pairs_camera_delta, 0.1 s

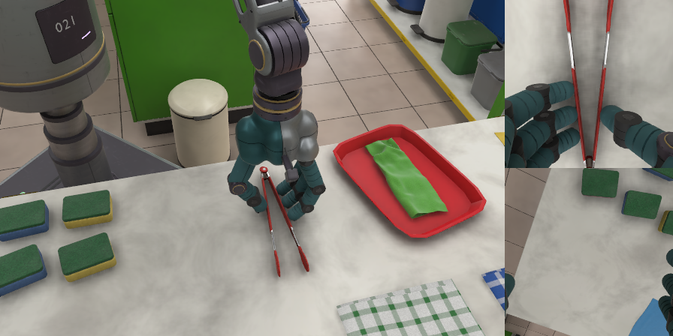R -494 139 585, 0 69 73, 79 -45 42, 202, tips 0 -119 232, 37 116 235, 0 116 235, -37 116 235. L 46 65 987, 1 73 68, -98 14 -13, 30, tips 0 30 232, 37 -32 234, 0 -28 235, -37 -25 234. Camera 797, 0 -69 -72

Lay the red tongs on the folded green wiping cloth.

R: position x=+0 y=+0 z=+0 thumb thumb_x=+0 thumb_y=+0 thumb_z=+0 index index_x=+0 index_y=+0 index_z=+0 middle middle_x=+0 middle_y=+0 middle_z=+0 ring ring_x=+0 ring_y=+0 ring_z=+0 | L: position x=+0 y=+0 z=+0 grip=-30 thumb thumb_x=+0 thumb_y=-23 thumb_z=-10 index index_x=+0 index_y=+13 index_z=-4 middle middle_x=+0 middle_y=+12 middle_z=-5 ring ring_x=+0 ring_y=+10 ring_z=-4
